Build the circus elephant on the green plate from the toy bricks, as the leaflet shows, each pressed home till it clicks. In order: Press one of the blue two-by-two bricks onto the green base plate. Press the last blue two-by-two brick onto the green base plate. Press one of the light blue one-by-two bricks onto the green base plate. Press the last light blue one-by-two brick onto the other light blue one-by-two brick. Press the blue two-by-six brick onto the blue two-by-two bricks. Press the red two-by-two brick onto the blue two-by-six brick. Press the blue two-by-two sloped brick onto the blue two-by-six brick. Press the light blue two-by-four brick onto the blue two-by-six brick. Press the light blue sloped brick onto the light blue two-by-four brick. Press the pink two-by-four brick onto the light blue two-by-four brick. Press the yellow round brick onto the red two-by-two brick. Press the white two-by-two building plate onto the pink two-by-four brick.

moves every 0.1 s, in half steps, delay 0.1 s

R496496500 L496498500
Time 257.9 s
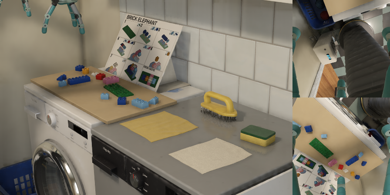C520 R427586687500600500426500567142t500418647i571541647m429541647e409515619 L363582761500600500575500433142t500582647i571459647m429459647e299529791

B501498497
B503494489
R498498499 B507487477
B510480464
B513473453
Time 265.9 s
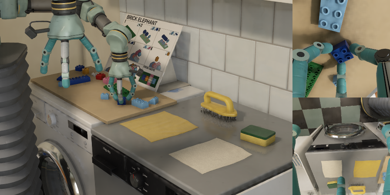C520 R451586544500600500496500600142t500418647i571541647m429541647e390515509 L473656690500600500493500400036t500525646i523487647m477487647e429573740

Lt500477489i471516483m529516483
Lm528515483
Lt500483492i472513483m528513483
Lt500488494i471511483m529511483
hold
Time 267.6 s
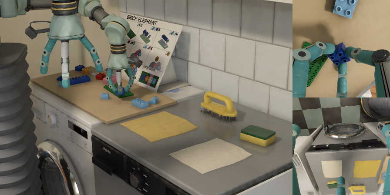C520 R451586544500600500496500600142t500418647i571541647m429541647e390515509 L471649697500600501501501400025t500516643i521491645m480491645e425569746

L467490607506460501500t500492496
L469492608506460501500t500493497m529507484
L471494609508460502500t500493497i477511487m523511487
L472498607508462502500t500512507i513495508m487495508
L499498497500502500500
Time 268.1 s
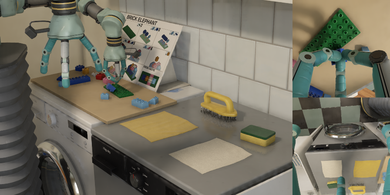C520 R451586544500600500496500600142t500418647i571541647m429541647e390515509 L466646718499600505528505404000t500509640i505496639m495496638e414566757

Lt500510505
hold
hold
hold
L493488501496490494500t500501500m499499500
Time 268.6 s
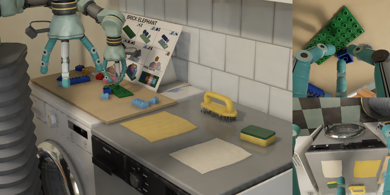C520 R451586544500600500496500600142t500418647i571541647m429541647e390515509 L466646718498600505527506404025t500520647i518490647m482490646e414567757

L489482503495478488500t500510500i508495500m492495500
L486480506493466483500t500518500i515491500m485491500
L483484507494460481500t500518500i516491500m484491500
L483490507493456478500
L484494505493454478500i506497500
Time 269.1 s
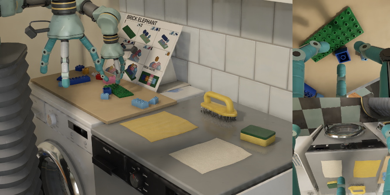C520 R451586544500600500496500600142t500418647i571541647m429541647e390515509 L465644718505600503541500409055t500537647i530483647m470483647e410567761

L486500506496454478500
L487504504498458479500m499499500
L490504502499470484500
hold
hold
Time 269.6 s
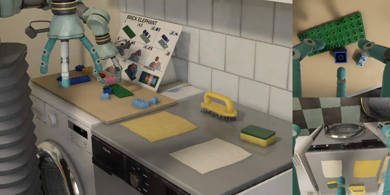C520 R451586544500600500496500600142t500418647i571541647m429541647e390515509 L463644719519598503565490425066t500541647i536480647m464480646e403570765

hold
hold
L496518503
L496536503
L496542503
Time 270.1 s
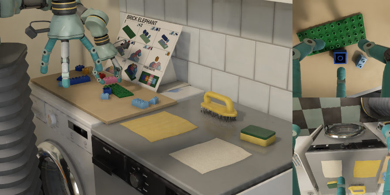C520 R451586544500600500496500600142t500418647i571541647m429541647e390515509 L462646719520598504567489426066t500541647i536480647m464479646e403570766

L497530501500500500500
L494514499
L488504496
L484504496
L484504496m498500501
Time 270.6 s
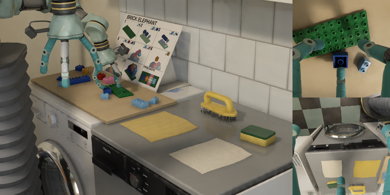C520 R451586544500600500496500600142t500418647i571541647m429541647e390515509 L462650719520598504567489426065t500541647i536480647m466479646e403573765

L484506496500500500500
L484506496m498500501
L484506496
L486506497
L487506498
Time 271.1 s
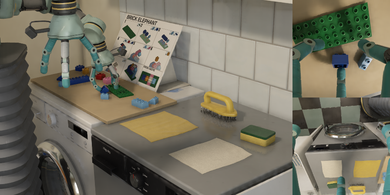C520 R451586544500600500496500600142t500418647i571541647m429541647e390515509 L459652718519598504567490426067t500541647i536480647m463479647e402574766

L486506497m501500500
L482502495
L478496495
L478482495
L479468498
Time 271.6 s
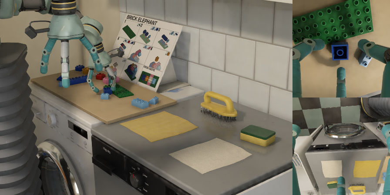C520 R451586544500600500496500600142t500418647i571541647m429541647e390515509 L456653718520598504567490426067t500541647i536480647m464479647e401574766

L483448498
L489438499
L494450499
hold
L497488501
